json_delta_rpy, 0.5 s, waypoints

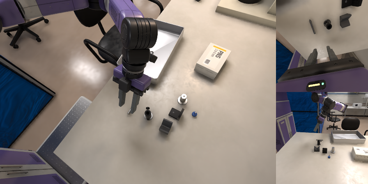R 363 -458 151, -47 0 -88, -1 -100 1, 40. Camera 260 -643 663, 29 32 -90, 54 -83 -12

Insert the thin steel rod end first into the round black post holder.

{"arm": {"position": {"x": 63.9, "y": 30.8, "z": -93.5}, "rotation": {"roll": 0.3, "pitch": 11.7, "yaw": 0.1}}}
